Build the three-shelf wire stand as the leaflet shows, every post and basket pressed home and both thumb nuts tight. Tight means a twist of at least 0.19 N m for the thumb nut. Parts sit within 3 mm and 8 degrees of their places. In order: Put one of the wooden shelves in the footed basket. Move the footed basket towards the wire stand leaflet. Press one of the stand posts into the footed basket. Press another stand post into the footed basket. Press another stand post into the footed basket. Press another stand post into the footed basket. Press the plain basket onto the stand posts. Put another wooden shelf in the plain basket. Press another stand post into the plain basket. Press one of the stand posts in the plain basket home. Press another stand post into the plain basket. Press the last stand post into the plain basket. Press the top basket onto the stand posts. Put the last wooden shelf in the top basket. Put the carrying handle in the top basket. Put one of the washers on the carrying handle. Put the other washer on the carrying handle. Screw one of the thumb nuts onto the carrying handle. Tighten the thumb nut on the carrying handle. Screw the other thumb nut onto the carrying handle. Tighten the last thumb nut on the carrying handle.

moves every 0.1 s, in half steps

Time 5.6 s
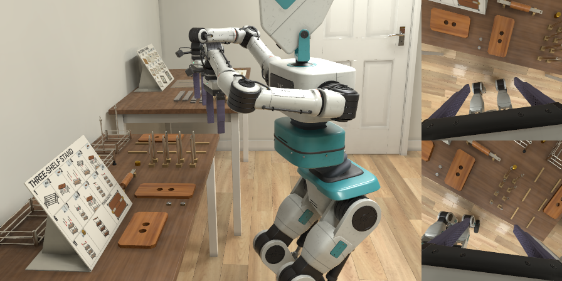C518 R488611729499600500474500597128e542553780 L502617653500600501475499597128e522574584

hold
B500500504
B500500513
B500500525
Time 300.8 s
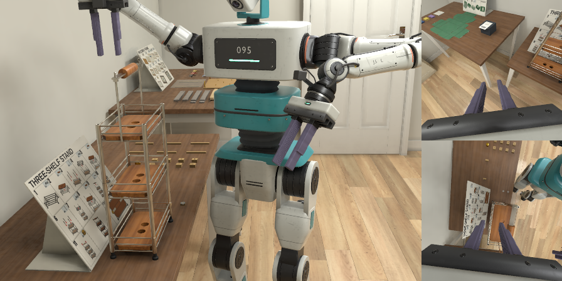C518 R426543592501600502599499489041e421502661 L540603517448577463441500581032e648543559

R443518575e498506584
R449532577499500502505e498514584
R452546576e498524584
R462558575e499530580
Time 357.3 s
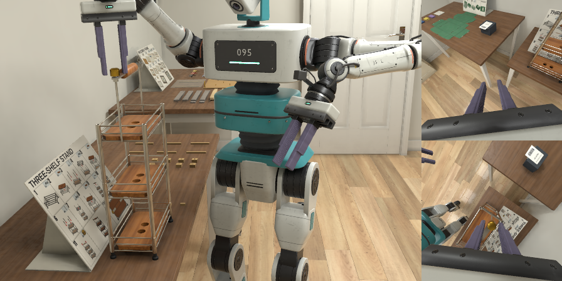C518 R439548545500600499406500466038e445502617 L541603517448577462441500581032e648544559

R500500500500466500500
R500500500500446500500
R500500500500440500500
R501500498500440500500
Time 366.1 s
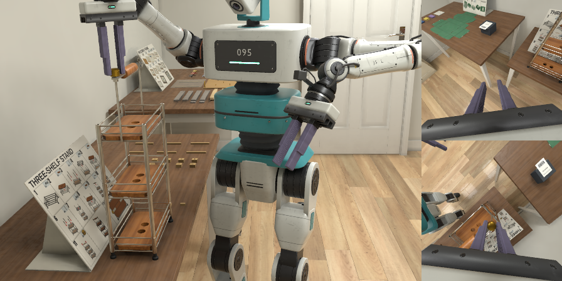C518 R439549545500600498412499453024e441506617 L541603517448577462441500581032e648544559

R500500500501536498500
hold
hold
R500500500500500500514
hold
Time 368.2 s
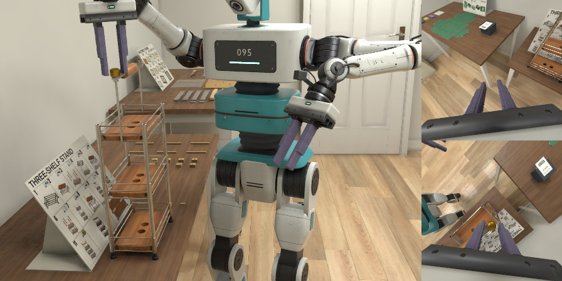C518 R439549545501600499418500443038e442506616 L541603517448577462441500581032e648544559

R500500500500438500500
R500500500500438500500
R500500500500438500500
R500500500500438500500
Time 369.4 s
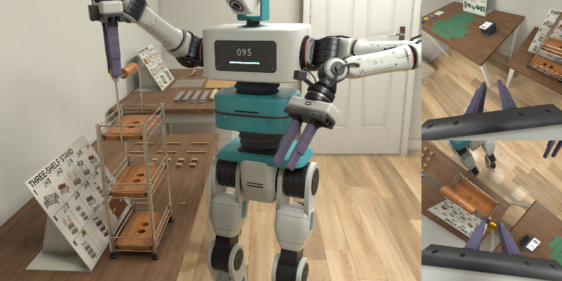C518 R439549545501600500542500409038e440509614 L541603517448577462441500581032e648544559

R500500500498438499500
R499500502500438500500
R500500500499440502500
R501500498500440500500
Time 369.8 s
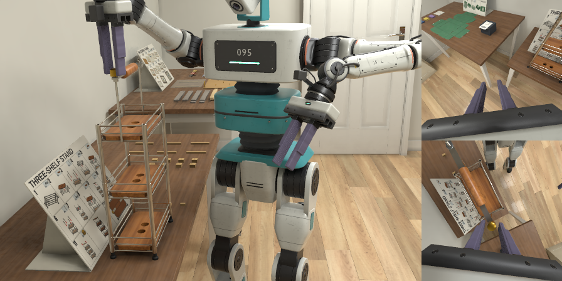C518 R439549545501600500578499438038e439510614 L541603517448577463441500581032e648544559

R500500500500438500500
R498500499500438500500
R498500499500438500500
R500500500500438500500
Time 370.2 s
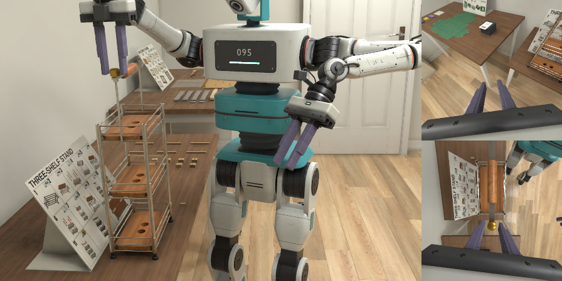C518 R439549545501600501598499480038e440511613 L541603517448577462441500581032e648544559

R500500500500440500500
R500500500500440500500
R502500501500438500500
R500500500500448500500
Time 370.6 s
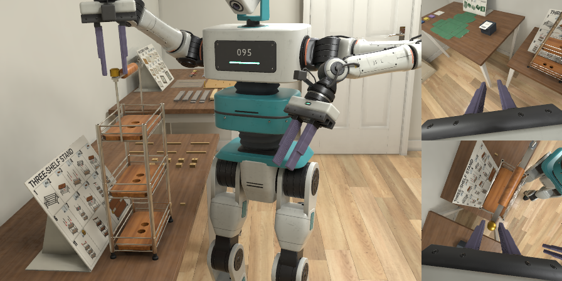C518 R439549545500600501597499525038e439512613 L541603517448577462441500581032e648544559

R500500500500472500500
R500500500
hold
hold
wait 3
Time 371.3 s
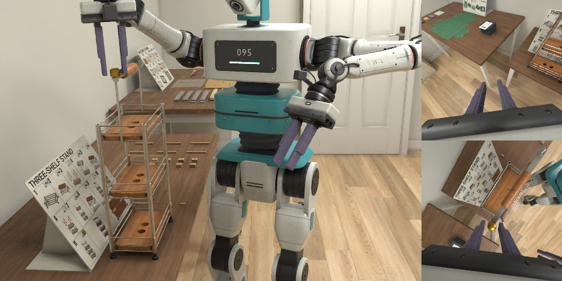C518 R439549545500600501595499532038e439512613 L541603517448577462441500581032e648544559

R500500500500500500497
hold
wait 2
R500500500500500500497
R500500500500500500497
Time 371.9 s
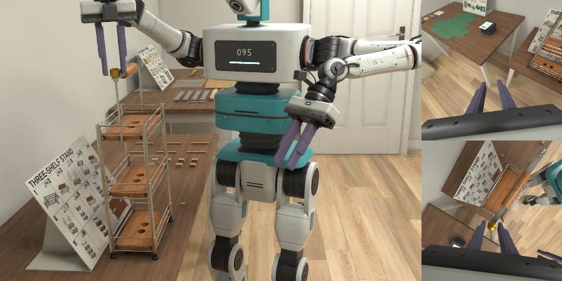C518 R439549545500600501595499532032e439512613 L541603517448577462441500581032e648544559

R500500500500500500497
R500500500500500500497
R500500500500500500497
R500500500500500500497
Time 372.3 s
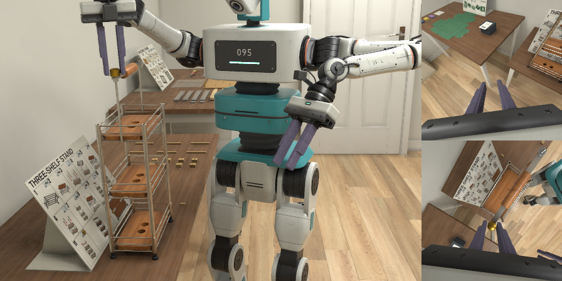C518 R439549545500600501595499532026e439512613 L541603517448577462441500581032e648544559

R500500500500500500497
R500500500500500500497
R500500500500500500497
hold
R500500500500500500497
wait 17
R500500500500512500500
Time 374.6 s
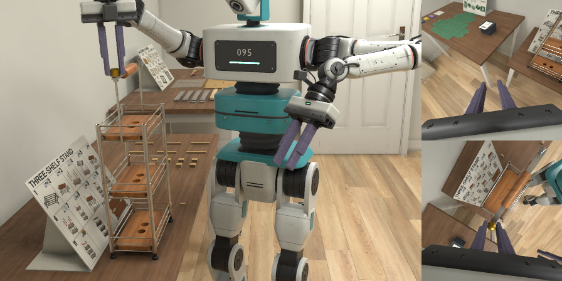C518 R439549545500600501595499532024e439512613 L541603517448577462441500581032e648544559

R500500500500544500500
R500500500500570500500
R500500500500578500500
R500500500500578500500
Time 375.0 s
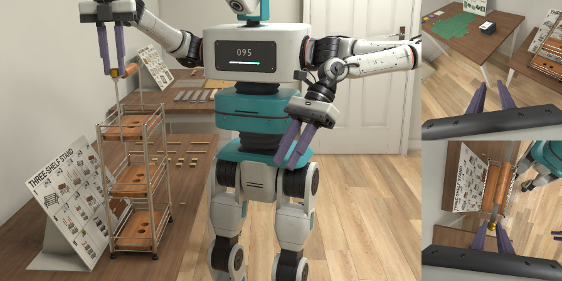C518 R439549545501600501599499489024e439512613 L541603517448577462441500581032e648544559

R500500500500580500500
R500500500500580500500
R500500500500578500500
R500500500500578500500
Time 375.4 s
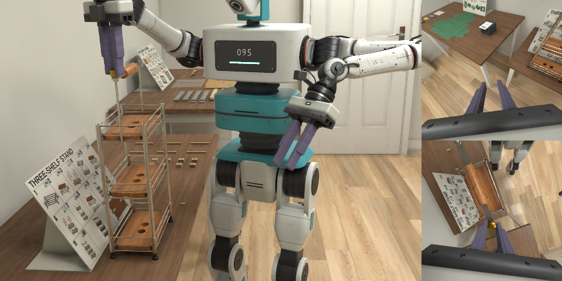C518 R439549545501600500576499435024e439511614 L541603517448577463441500581032e648544559

R500500500500580500500
R500500500500580500500
R500500500500580500500
R500500500500580500500
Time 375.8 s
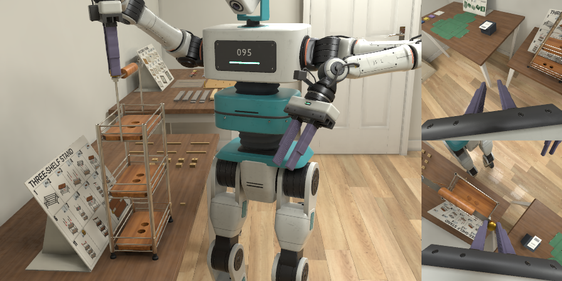C518 R439549545501600500526499404024e439510614 L541603517448577462441500581032e648544559

R500500500500580500500
R500500500501578498500
R500500500501578498500
R500500500500580500500
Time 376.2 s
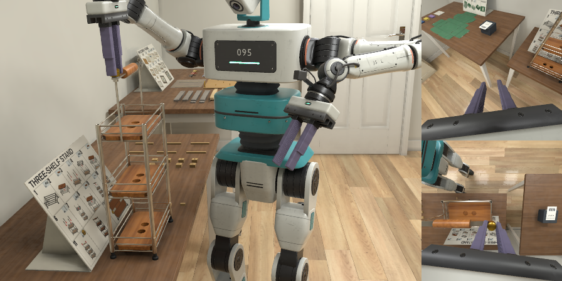C518 R439549545502600499468500405024e440510615 L541603517448577462441500581032e648544559

R500500500500580500500
R500500500500580500500
R500500500502580501500
R500500500501578498500
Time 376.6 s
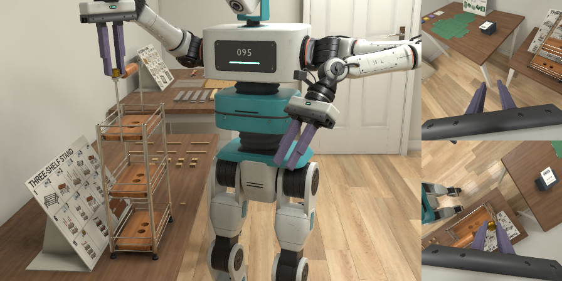C518 R439549545501600499420500440024e440508615 L541603517448577462441500581032e648544559

R500500500500566500500
R500500500500536500500
hold
hold
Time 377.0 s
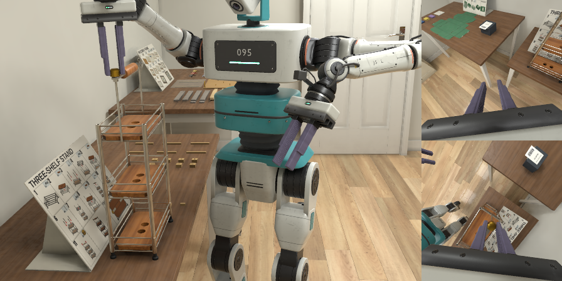C518 R439549545500600499405500468024e440508616 L541603517448577462441500581032e648544559

R500500500500500500514
hold
hold
hold
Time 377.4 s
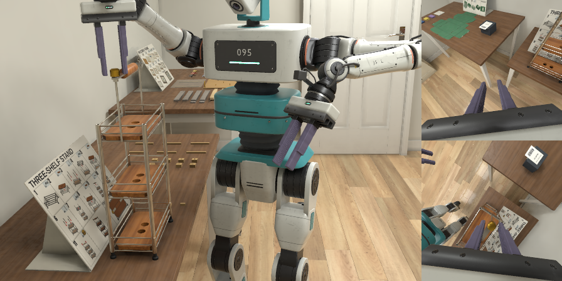C518 R439549545500600499405500468038e440508616 L541603517448577462441500581032e648544559

hold
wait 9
R500500500500490500500
R500500500500466500500
R500500500500448500500
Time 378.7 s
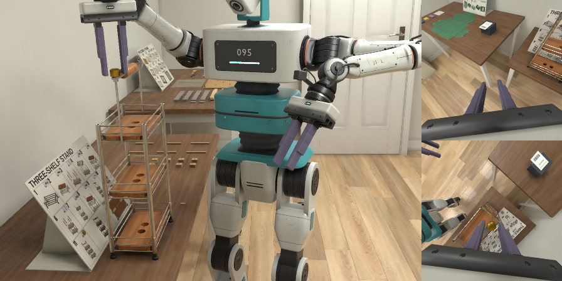C518 R439549545501600499412500452038e440508616 L541603517448577462441500581032e648544559

R500500500500440500500
R500500500500438500500
R500500500500438500500
R500500500500438500500
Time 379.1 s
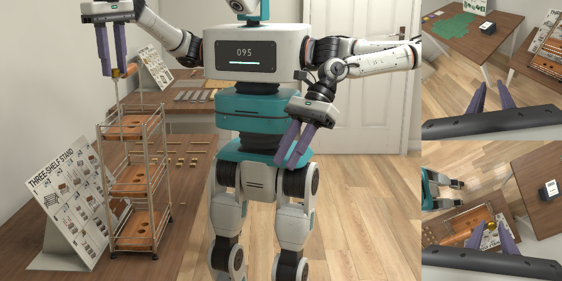C518 R439549545501600499443500418038e440509615 L541603517448577462441500581032e648544559

R500500500500438500500
R500500500500440500500
R500500500499440502500
R500500500499438502500
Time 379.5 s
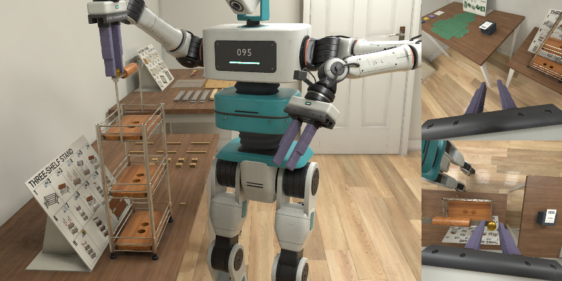C518 R439549545501600499486499401038e439510614 L541603517448577463441500581032e648544559

R500500500500438500500
R500500500500438500500
R500500500500438500500
R500500500500440500500
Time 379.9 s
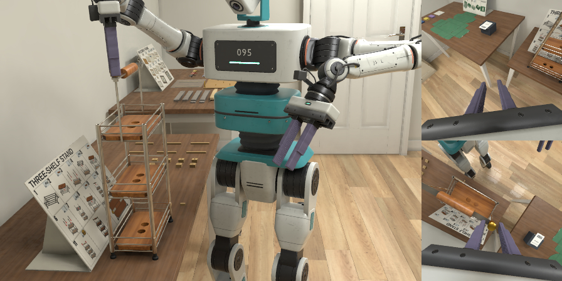C518 R439549545501600500532499405038e439511614 L541603517448577462441500581032e648544559

R500500500500440500500
R500500500500438500500
R500500500500438500500
R500500500500438500500
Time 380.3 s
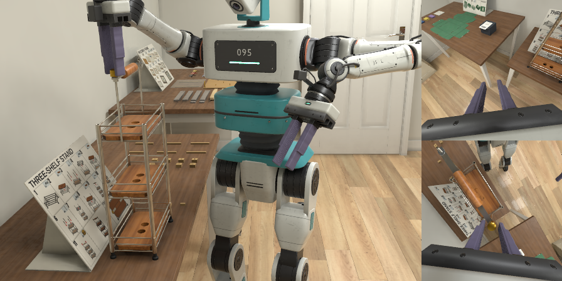C518 R439549545501600501571499430038e439512613 L541603517448577462441500581032e648544559

R500500500500440500500
R500500500500440500500
R500500500498438499500
R500500500498438499500
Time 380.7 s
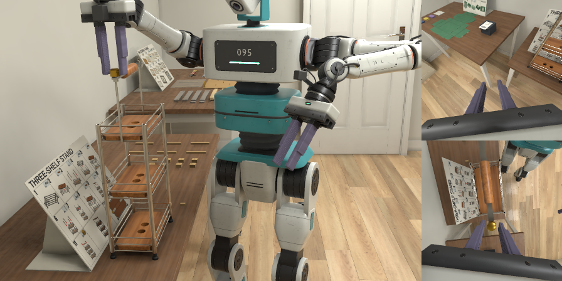C518 R439549545501600501595499469038e439513613 L541603517448577463441500581032e648544559

R500500500500438500500
R501500498500438500500
R501500498500440500500
R500500500500440500500
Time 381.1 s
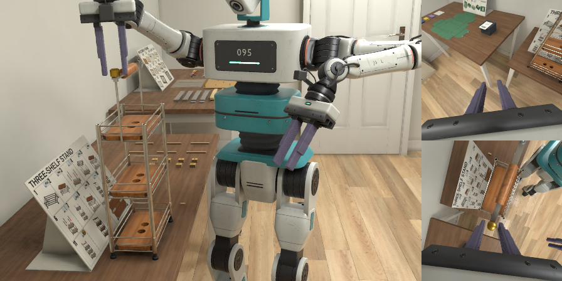C518 R440549545501600501599499515038e439513612 L541603517448577462441500581032e648544559

R499500502500448500500
R499500502500472500500
hold
hold
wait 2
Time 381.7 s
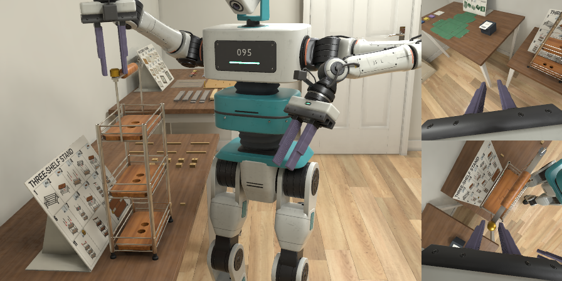C518 R439549545501600501595499532038e438514612 L541603517448577462441500581032e648544559

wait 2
R500500500499500502497
hold
R500500500500500500500
hold
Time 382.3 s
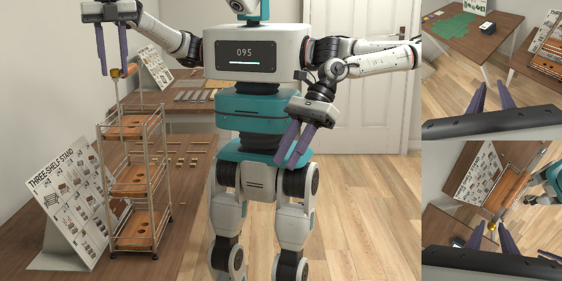C518 R439549545500600501595500532037e438514613 L541603517448577462441500581032e648544559

R500500500500500500497
R500500500500500500497
R500500500500500500497
R500500500500500500497
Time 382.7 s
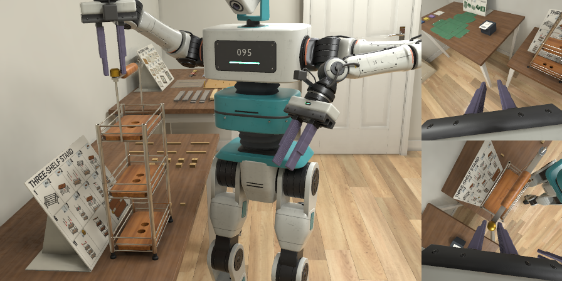C518 R439549545500600501595499532031e438514613 L541603517448577462441500581032e648544559

R500500500500500500497
R500500500500500500497
R500500500500500500497
R500500500500500500497
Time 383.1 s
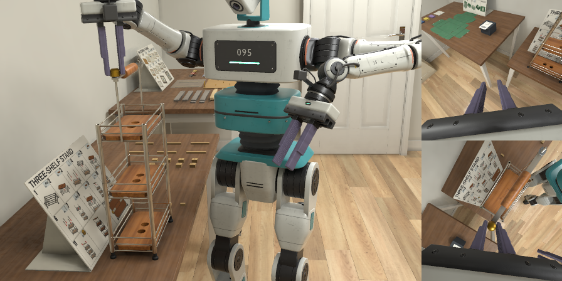C518 R439549545500600501595499532025e438514613 L541603517448577462441500581032e648544559

R500500500500500500497
hold
R500500500500500500497
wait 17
R500500500500512500500
R500500500500542500500
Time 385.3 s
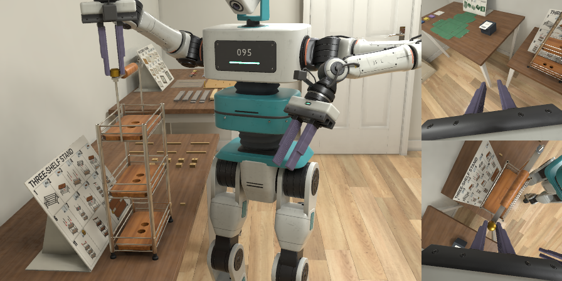C518 R439549545500600501597499525024e438514613 L541603517448577462441500581032e648544559

R500500500500568500500
R500500500500578500500
R500500500500580500500
R500500500501580498500
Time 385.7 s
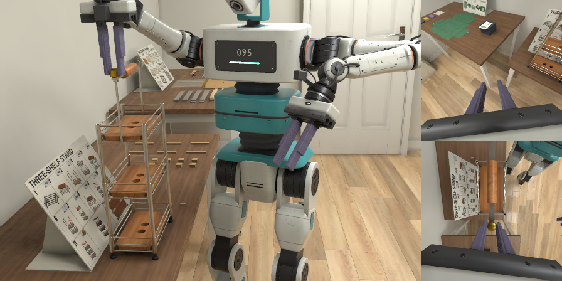C518 R439549545501600501595499467024e438513613 L541603517448577462441500581032e648544559

R500500500501580498500
R501500498500580500500
R501500498500578500500
R500500500500578500500
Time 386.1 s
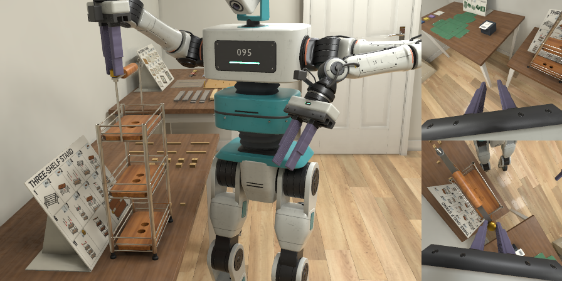C518 R439549545502600500560499420024e438513613 L541603517448577462441500581032e648544559

R500500500500580500500
R500500500500580500500
R500500500500580500500
R500500500500580500500
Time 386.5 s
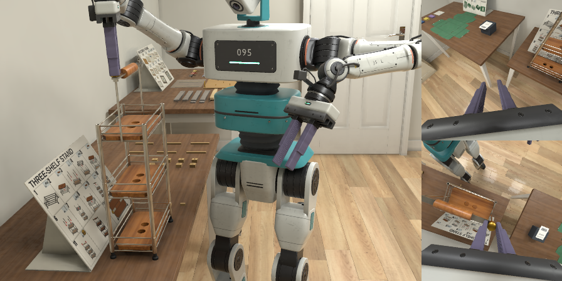C518 R439549545501600499504499400024e438512614 L541603517448577462441500581032e648544559

R500500500501578498500
R500500500501578498500
R500500500500580500500
R500500500502580501500
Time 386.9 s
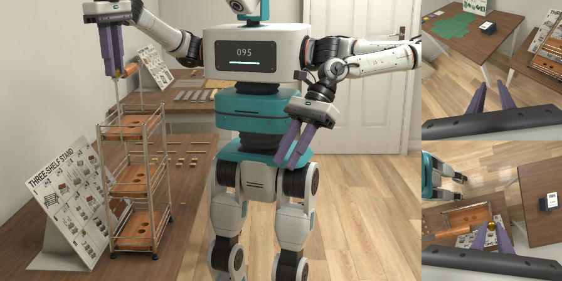C518 R439549545501600498447499415024e438511615 L541603517448577463441500581032e648544559

R500500500502580501500
R500500500500580500500
R500500500500578500500
R500500500500566500500
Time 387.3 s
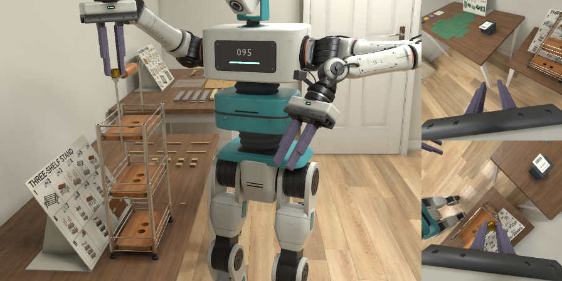C518 R439549545500600499409499458024e439510615 L541603517448577462441500581032e648544559

R500500500500536500500
hold
hold
R500500500500500500514
hold
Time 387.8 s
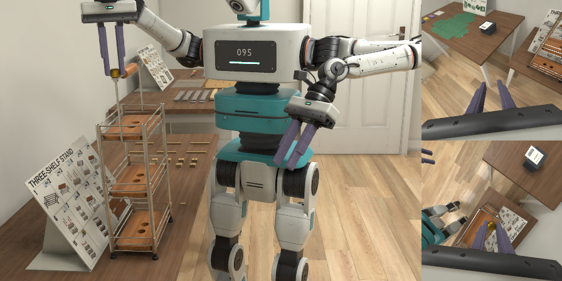C518 R439549545500600499405499467024e439510615 L541603517448577463441500581032e648544559

hold
hold
hold
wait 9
R500500500500490500500
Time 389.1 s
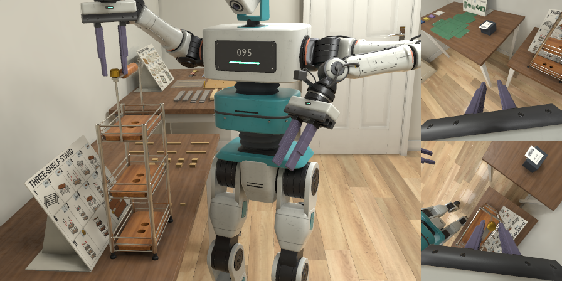C518 R439549545500600499405499467038e439510615 L541603517448577462441500581032e648544559

R500500500500466500500
R500500500500446500500
R500500500500440500500
R500500500500440500500
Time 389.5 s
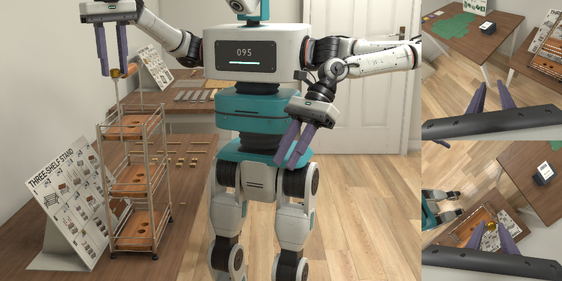C518 R439549545501600498422499438038e439511615 L541603517448577462441500581032e648544559

R500500500500438500500
R500500500500438500500
R499500502500440500500
R500500500499440502500
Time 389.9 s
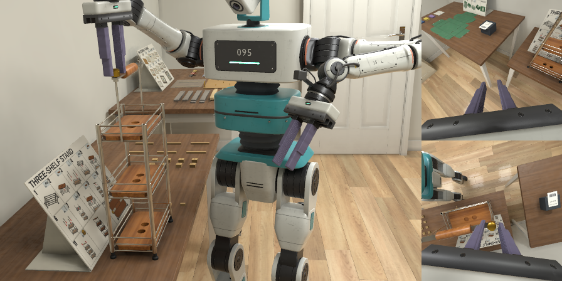C518 R439549545501600499458500409038e438512614 L541603517448577462441500581032e648544559

R500500500499438502500
R500500500500438500500
R500500500500438500500
R500500500500438500500
